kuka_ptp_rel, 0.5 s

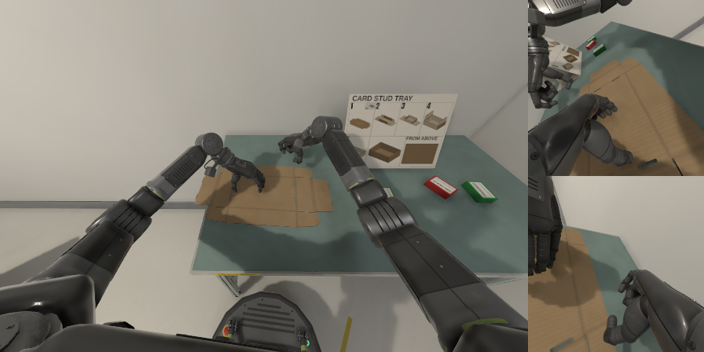R joints 60 6 -34 56 48 -69 -22, 646 -32 71, 0 5 -100, 68 73 4, 29, tips 16 17 107, 16 77 108, 6 44 74, -10 40 66, -22 39 59. L joints 51 30 -44 81 82 -81 -48, 494 119 34, -9 -3 -100, -13 99 -2, 80, tips 15 0 124, 21 -94 126, 4 -94 125, -12 -95 122, -28 -94 107. Torso joints 283. Base. Head 6 46. Camera 97 10 571, 66 8 -75, 11 -99 0

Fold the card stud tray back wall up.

R: PTP_REL {A1 4.60, A2 -6.47, A3 -1.31, A4 -20.10, A5 -0.26, A6 5.12, A7 -7.35}
R: GRIP(28.9)
L: PTP_REL {A1 -1.21, A2 -0.93, A3 -0.71, A4 -2.58, A5 -0.75, A6 1.16, A7 -2.75}
L: GRIP(80.0)
